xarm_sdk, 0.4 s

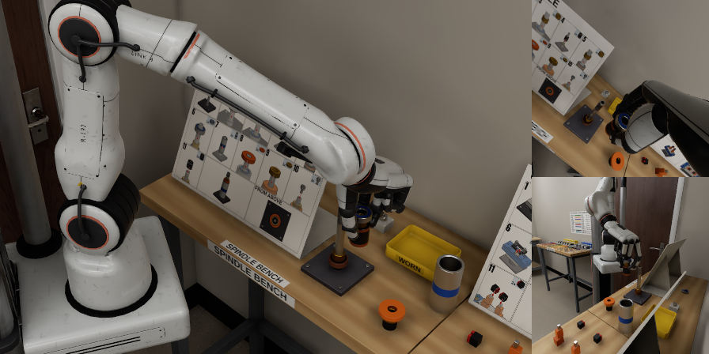R 520 -84 189, 2 3 -100, 80 60 4, 27, tips 22 41 176, 34 88 178, 9 90 178, -14 60 79, -31 59 72. Base. Camera 23 -1036 1078, 25 76 -60, 95 -31 1
arm.set_servo_cartesian([520.3, -84.1, 189.3, 177.9, -0.8, 126.6])
arm.set_gripper_position(166)
arm.move_thumb(21.5, 41.2, 176.3)
arm.move_index(34.0, 88.4, 178.1)
arm.move_middle(8.9, 89.6, 177.5)
arm.move_ring(-14.1, 60.2, 79.3)
arm.move_little(-31.0, 59.1, 72.2)
base.move(0.0, 0.0, 0.0)

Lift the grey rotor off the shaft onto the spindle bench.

arm.set_servo_cartesian([521.1, -117.2, 103.3, 178.1, -0.4, 126.5])
arm.set_gripper_position(73)
arm.move_thumb(22.5, 58.0, 172.2)
arm.move_index(32.6, 80.3, 175.8)
arm.move_middle(8.6, 82.2, 174.6)
arm.move_ring(-14.3, 60.6, 78.9)
arm.move_little(-30.4, 59.0, 72.2)
base.move(-0.2, 0.1, 0.0)
